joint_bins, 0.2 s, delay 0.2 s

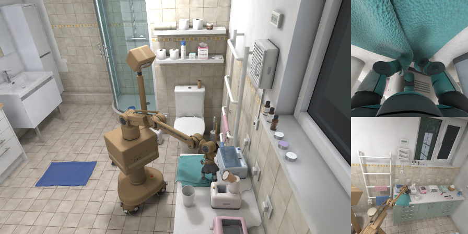R joints -9 73 94 -16 72 -33, 879 81 41, 34 -22 -91, 69 72 9, 24, tips 0 -23 119, 19 11 119, -19 11 119. Torso joints 23. Camera 1516 -714 1164, -65 54 -54, 65 76 -4

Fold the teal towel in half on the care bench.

139 97 144 158 127 111 72 128 122 128 132 131 128 123 131 128 128
